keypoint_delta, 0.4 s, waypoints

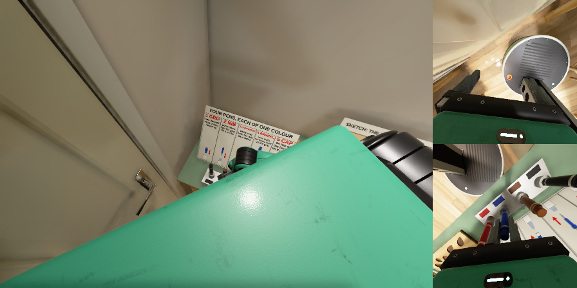R 98 754 253, -1 100 1, -62 -1 79, 17. L -295 968 -122, 0 100 0, 90 0 43, 110. Base. Head -26 60. Camera 1674, 0 87 50, 100 0 0

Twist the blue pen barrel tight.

R500501500506499491493499508 L500499500500501499500501499 B500500500
